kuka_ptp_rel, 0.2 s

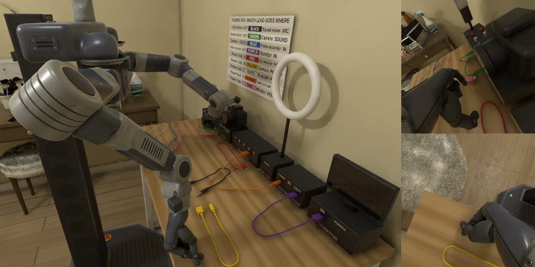R joints 97 95 -140 114 -132 51 50, 251 -495 25, 61 -35 -71, -77 -3 -64, 0, tips 30 55 118, 19 39 120, 6 45 63, -10 43 56, -22 42 51. L joints 7 79 -107 67 -114 103 -17, 522 123 65, 16 3 -99, 12 -99 -1, 43, tips 15 -8 118, 15 -87 119, 6 -44 74, -10 -40 66, -21 -39 59. Torso joints 577. Base. Camera 131 -900 567, 27 87 -43, 96 -29 0

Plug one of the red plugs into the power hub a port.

R: PTP_REL {A1 0.01, A2 -0.08, A3 -0.03, A4 0.00, A5 -0.12, A6 0.04, A7 0.07}
L: PTP_REL {A1 -5.77, A2 -1.44, A3 0.67, A4 -7.59, A5 0.68, A6 -0.77, A7 -1.39}
